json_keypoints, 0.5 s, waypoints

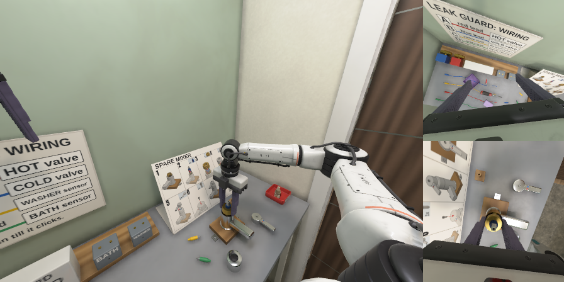R 406 -434 106, 0 0 -100, -100 -2 0, 46. L 568 64 458, 31 -8 -95, 33 -93 19, 128. Base. Camera 136 -66 555, 66 -67 -33, -71 -70 0
{"right": {"points": [405.9, -433.7, 226.1, 438.9, -433.1, 106.1, 372.9, -434.3, 106.1]}, "left": {"points": [531.1, 73.6, 572.1, 592.1, -4.7, 471.9, 543.4, 132.3, 444.5]}, "base": [0.0, 0.0, 0.000]}

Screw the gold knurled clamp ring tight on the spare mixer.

{"right": {"points": [404.5, -433.8, 226.1, 450.5, -435.6, 106.2, 359.0, -432.0, 106.0]}, "left": {"points": [531.2, 73.6, 572.5, 591.2, -5.2, 472.2, 543.5, 132.2, 444.9]}, "base": [-0.1, 0.0, 0.000]}
